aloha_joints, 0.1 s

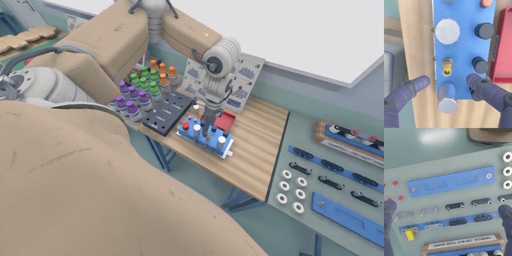R joints 131 2 136 76 53 51 102, 452 -433 275, 0 0 -100, 0 100 0, 126, tips 0 -74 146, 0 74 147. L joints 100 30 -112 111 -71 2 5, 356 226 101, 0 0 -100, 96 27 0, 46, tips 0 31 146, 0 -31 146. Torso joints 612. Base. Head 44 55. Camera 69 50 580, 41 40 -82, 70 -72 0
[1.750, 0.529, -1.955, 1.933, -1.242, 0.037, 0.079, 0.36, 0.000, 0.031, 0.146, 0.000, -0.031, 0.146, 2.293, 0.040, 2.370, 1.325, 0.925, 0.883, 1.778, 1.00, 0.000, -0.074, 0.146, 0.000, 0.074, 0.147, 0.612, 0.000, 0.000, 0.000, 0.769, 0.961]

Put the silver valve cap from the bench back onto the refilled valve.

[1.795, 0.549, -1.964, 1.927, -1.247, 0.079, 0.218, 0.36, 0.000, 0.032, 0.146, 0.000, -0.031, 0.146, 2.302, 0.043, 2.372, 1.319, 0.928, 0.896, 1.783, 1.00, 0.000, -0.074, 0.146, 0.000, 0.074, 0.147, 0.607, 0.000, 0.000, 0.000, 0.769, 0.961]
